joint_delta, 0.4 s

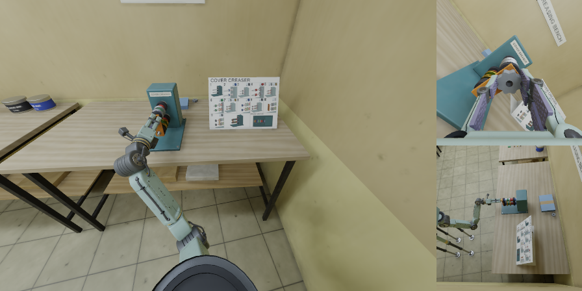R joints -7 30 -23 120 -37 -70 154, 844 154 170, 99 -14 0, -8 -58 81, 42. Torso joints 620. Base. Head -12 40. Camera 239 -17 509, 75 -15 -64, -20 -98 0

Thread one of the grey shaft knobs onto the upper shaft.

R500500500500500500500522
